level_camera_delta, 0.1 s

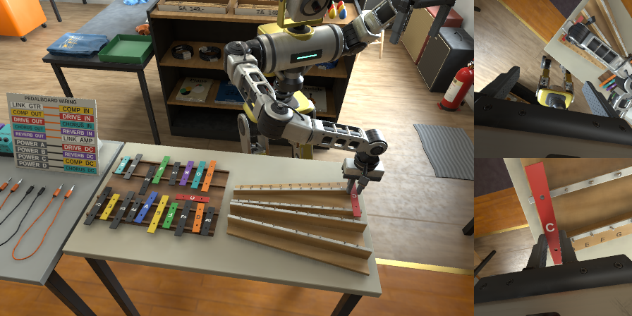R 384 786 646, 0 100 0, -99 0 13, 21. L 437 315 750, 0 100 0, -94 0 -34, 110. Base. Camera 852, 0 70 71, 100 0 0

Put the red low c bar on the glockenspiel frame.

R499506500500500500479 L500500500 B500500500
